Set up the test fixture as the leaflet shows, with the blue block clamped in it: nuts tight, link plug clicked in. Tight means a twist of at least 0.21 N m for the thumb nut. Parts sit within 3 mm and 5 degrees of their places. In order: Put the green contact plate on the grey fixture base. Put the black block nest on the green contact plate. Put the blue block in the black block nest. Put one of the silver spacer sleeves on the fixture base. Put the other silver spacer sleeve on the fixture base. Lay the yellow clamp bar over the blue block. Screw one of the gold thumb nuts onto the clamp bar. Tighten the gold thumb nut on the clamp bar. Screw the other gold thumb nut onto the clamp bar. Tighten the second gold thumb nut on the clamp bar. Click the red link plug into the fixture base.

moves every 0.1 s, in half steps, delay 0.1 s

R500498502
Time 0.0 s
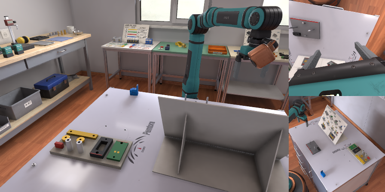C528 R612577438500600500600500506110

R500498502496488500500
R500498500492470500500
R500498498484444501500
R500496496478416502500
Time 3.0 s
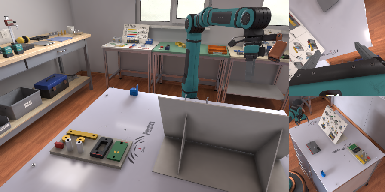C528 R612577436503597476557518580110

E569523
hold
hold
hold
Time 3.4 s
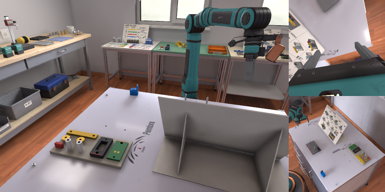C528 R612577436503597476557518580110

hold
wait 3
B499495492
B498486478
B497475460
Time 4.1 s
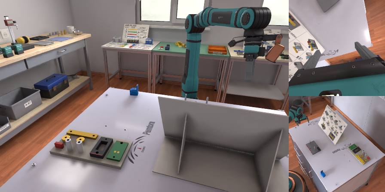C528 R611577436503597476557518580110

B495465445
B493458433
B492455427
B492454425
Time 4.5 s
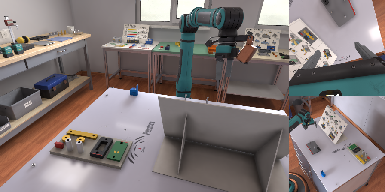C528 R578577436500597476568518571110

B493457429
B494462438
B495470452
R504498501 B497480468
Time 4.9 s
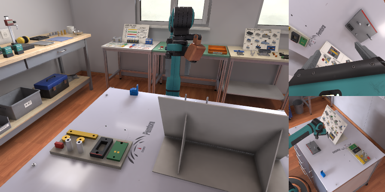C528 R532577443496597476580518557110

hold
hold
hold
hold
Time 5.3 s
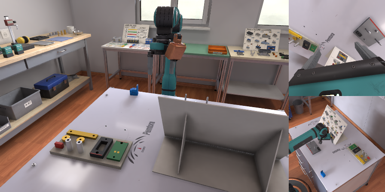C528 R519577447494597477583518552110

hold
R482508484505506496460
R464520463510516495460
R436540429514534490460
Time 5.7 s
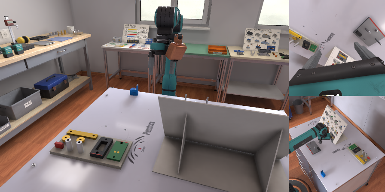C528 R518577446494597477584517552095

R416556403515552486470
R402564384513570484500
R395568374509580485500
R394568368509582488500
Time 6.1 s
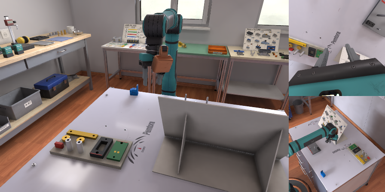C528 R506585431497599486595507529055

R395566365507580489500
R399562360507572493500
R403556354508560494500
R412550348510542495500
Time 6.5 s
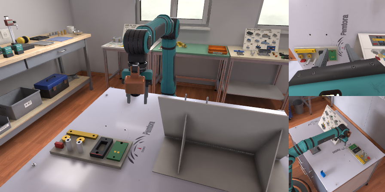C528 R491595411498600492599501488055

R421548348512526496500
R434564365512514497500
R449580389510506498500
R467588426
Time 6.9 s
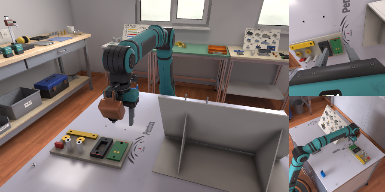C528 R479603388500600498596500473055

R482580459
R493556483
hold
hold
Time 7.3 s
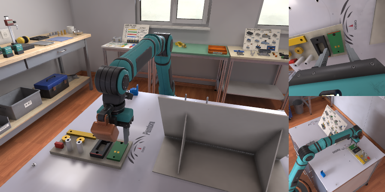C528 R475615381500600500596500473055

hold
hold
hold
R501512502
R502526501
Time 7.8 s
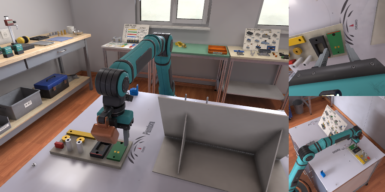C528 R475616381500600500596500473055

R502534501
R502534501
R501528504
R499520504
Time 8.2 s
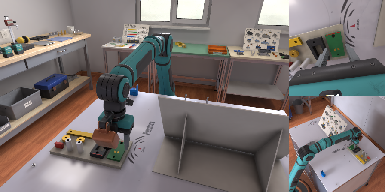C528 R476621381500600500596500473055

R499516502
R499514502
R499514502
R499514502
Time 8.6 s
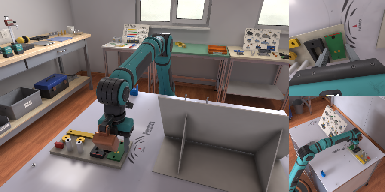C528 R475624381500600500596500473055

hold
hold
hold
R502498501500500500484
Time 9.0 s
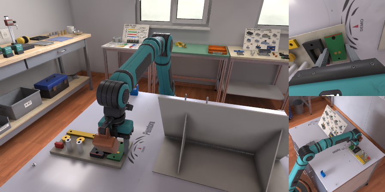C528 R475626381500600500596500473055

hold
hold
hold
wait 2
R501468502
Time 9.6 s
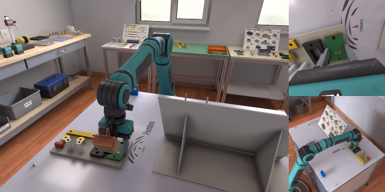C528 R475626381500600500596500473049

R501436504
R505392511
R511366526
R528370561
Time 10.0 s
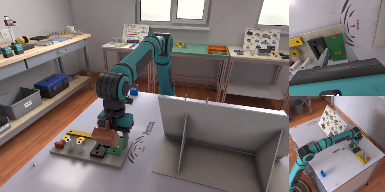C528 R475617382500600500596500473049

R546390597500502500500
R565422633
R581450654
R597472657500502500500
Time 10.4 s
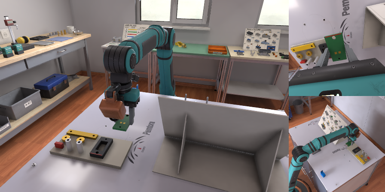C528 R482601395500600499596500472049

R613488653
R632498632502504499500
R650508612
R663512598
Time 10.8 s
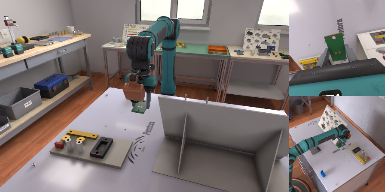C528 R499599417500600499596500471049

R670512590
R672508589
R671504591
R670502594
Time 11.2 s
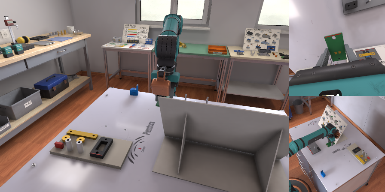C528 R524601431499600500595501470049

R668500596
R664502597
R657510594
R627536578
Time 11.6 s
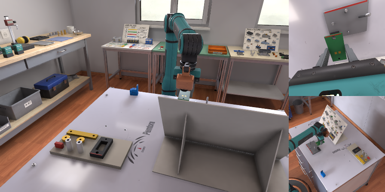C528 R549602445499600500595501470049

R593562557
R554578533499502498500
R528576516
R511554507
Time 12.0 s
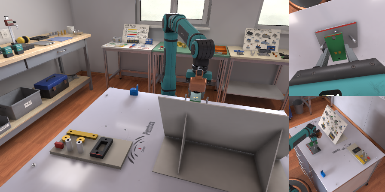C528 R563611454500600500595500470049

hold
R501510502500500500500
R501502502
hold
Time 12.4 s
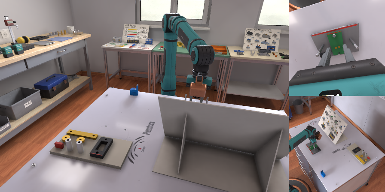C528 R564616454500600500595500470039

hold
R499498503500500500518
hold
hold
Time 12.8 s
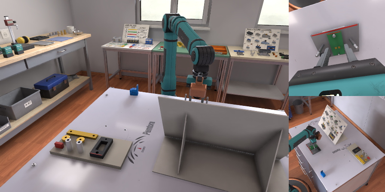C528 R564617454500600500595500470056

hold
R501498502
R501514502
R499536503
R498550501
R498554501
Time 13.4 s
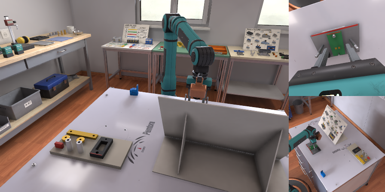C528 R564618454500600500595500470057

R498538501
R499522503
hold
R501502502498500501482
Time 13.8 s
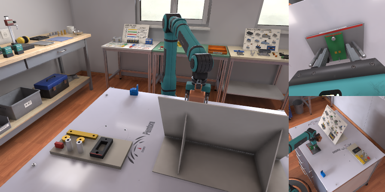C528 R564625454500600500595500470057

R501498502
hold
hold
hold
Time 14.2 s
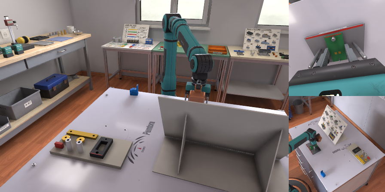C528 R564626454500600500595500470049

hold
R499500503
hold
hold
R501500502500500500510
R501500502500500500508
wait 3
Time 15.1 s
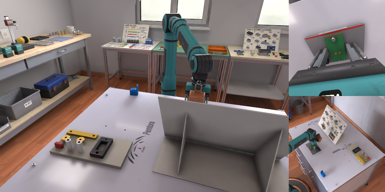C528 R564626454500600500595500470057

hold
R499470503
R499440503
R498398501
R493374498500500500505
R468370485
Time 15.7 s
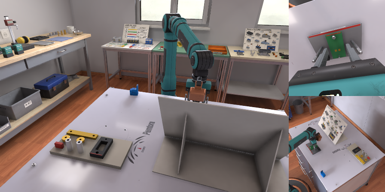C528 R564620454500600500595500470057

R437384468
R397414447
R369442431
R349468422
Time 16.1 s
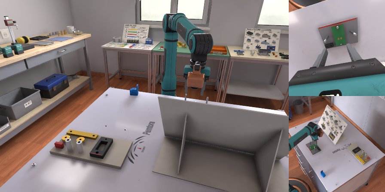C528 R557602450500600500595500470062

R338486420
R333498419
R331506420
R331510420499498503500
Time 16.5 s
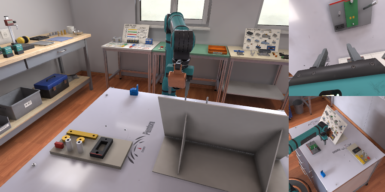C528 R535598438501600500595500470062

R333514417
R334514414
R337514409
R340512403500498500500
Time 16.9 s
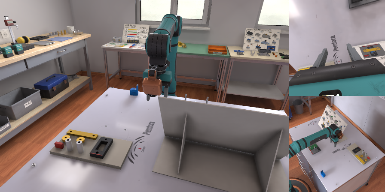C528 R510600425500600500595500470062

R347510397
R352508389500496500500
R357506382
R364508376499496502500
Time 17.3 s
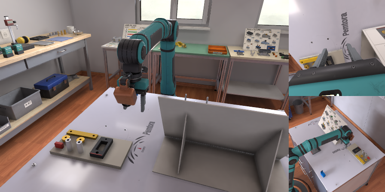C528 R487601410501600500596499471062

R372516377
R392542392
R415568414
R445582445
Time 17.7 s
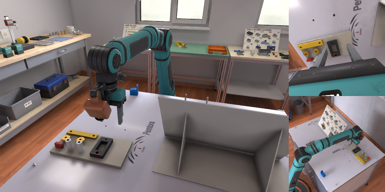C528 R467603392500600500596500473062

R471578471498498501500
R488554489
hold
R500510500
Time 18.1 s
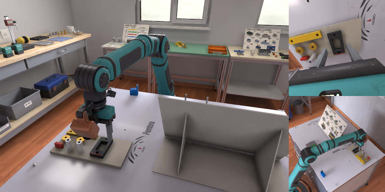C528 R460615385500600500596500473062

hold
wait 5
R502496499
hold
hold
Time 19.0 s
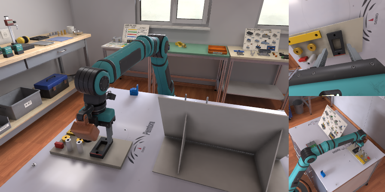C528 R459617385500600499596500474062

R502498501
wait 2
R503518503
R503540503502500501500
R503552503
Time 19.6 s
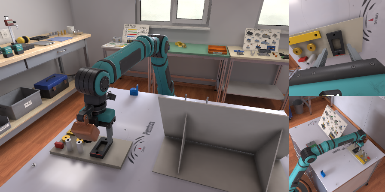C528 R460618385500600499596500474062

R502550501
R501532502
hold
hold
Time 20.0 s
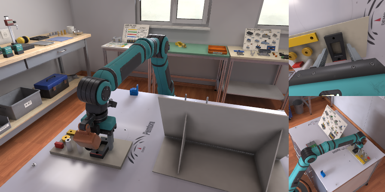C528 R460625385500600501596500474062

R501500502500500500476
R502498501
hold
hold
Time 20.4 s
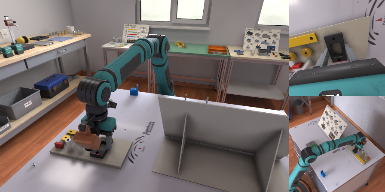C528 R460625385500600501596500473049

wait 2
R501470502
R501438504
R507396509500494500500
R514368519500484500500
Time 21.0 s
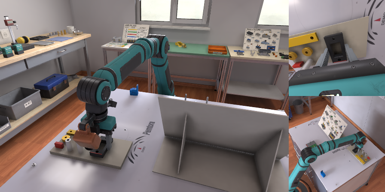C528 R460623385500600501596500474049

R535368546500458500500
R559384578500428500500
R585414609500400500500
R604442628500380498500
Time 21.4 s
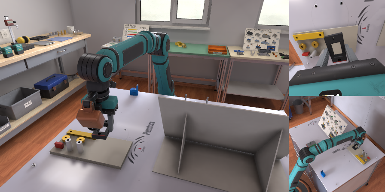C528 R463605389500600501599500490049

R618464634500370498500
R630478631500366498500
R643486618501368498500
R654492606501370498500
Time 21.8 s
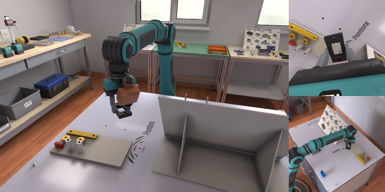C528 R480597408500600500586500551049

R663496593501374498500
R668500582502378499500
R671502577502380499500
R672506576501380497500
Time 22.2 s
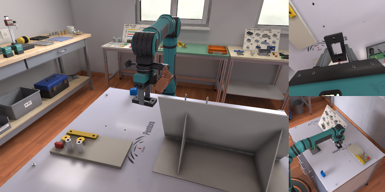C528 R503597423499600500535500594049

R672508578502376498500
R670508584500374498500
R667510587500372498500
R664512588501372498500
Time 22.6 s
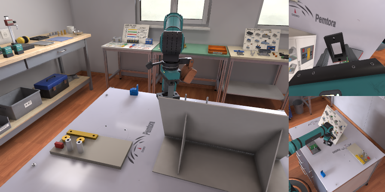C528 R529598435499600500473500596049

R659518589501372498500
R651526584501378498500
R622548570501402499500
R588572550502430499500
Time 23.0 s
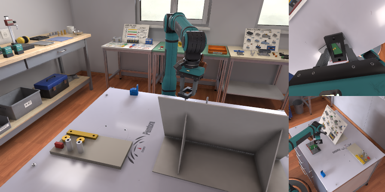C528 R553601448499600500419499559049

R552582529501460497500
R526578515501480497500
R509554507
hold
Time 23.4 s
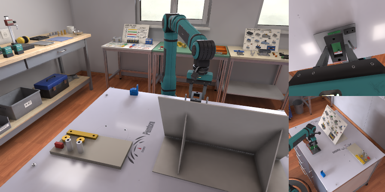C528 R564612454500600500405500532049

hold
hold
hold
hold
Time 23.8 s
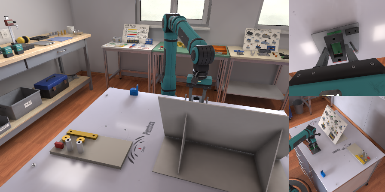C528 R564616454500600500405500531049

hold
hold
R499498503
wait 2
R499506503
R499516503
R499522503
R499524503
R499528503
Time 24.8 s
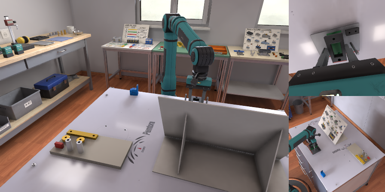C528 R564618454500600500405500531049

R499530503
R501524502
hold
R499504503
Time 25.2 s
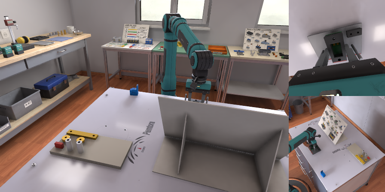C528 R564622454500600500405500530049

R499500503
hold
hold
R499498503500500500510
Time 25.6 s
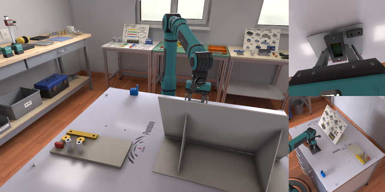C528 R564623454500600500405500530049

R499498503500500500508
hold
R501498502
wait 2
R501472502
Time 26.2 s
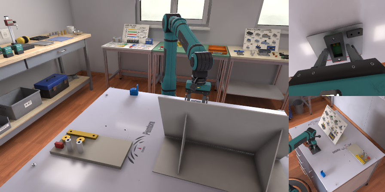C528 R564623454500600500405500530057

R499442503
R495406504
R488386508498506501482
R459394528500520500500
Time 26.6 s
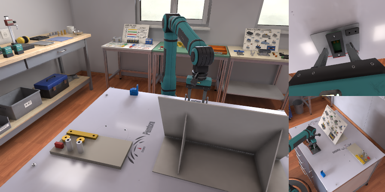C528 R564615454500600500405500530057

R426416549500538500500
R389446570500556500500
R364472585500570500500
R352488593501576502500
